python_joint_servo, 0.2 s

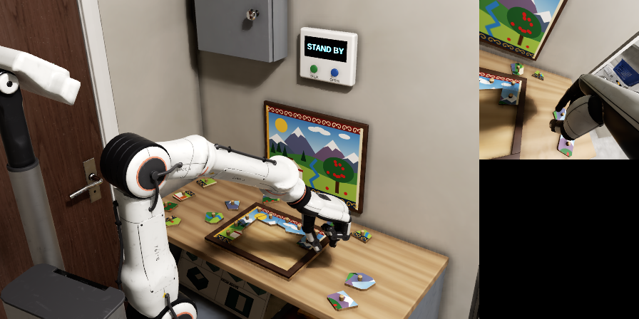R joints 18 -8 128 -44 30 44, 532 -193 111, 4 -4 -100, 75 -66 6, 10, tips 21 44 177, 22 89 178, 9 62 105, -14 57 94, -30 55 84. Torso joints 435. Base. Camera -584 -567 952, 78 44 -45, 47 -88 -5
arm.servo_j([0.312, -0.133, 2.243, -0.769, 0.523, 0.773])
arm.gripper.move(0.010)
arm.move_thumb(0.021, 0.044, 0.177)
arm.move_index(0.022, 0.089, 0.178)
arm.move_middle(0.009, 0.062, 0.105)
arm.move_ring(-0.014, 0.057, 0.094)
arm.move_little(-0.030, 0.055, 0.084)
torso.move(0.435)
base.move(0.000, 0.000, 0.000)

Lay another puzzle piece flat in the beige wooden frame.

arm.servo_j([0.394, -0.160, 2.272, -0.548, 0.434, 0.472])
arm.move_ring(-0.014, 0.058, 0.094)
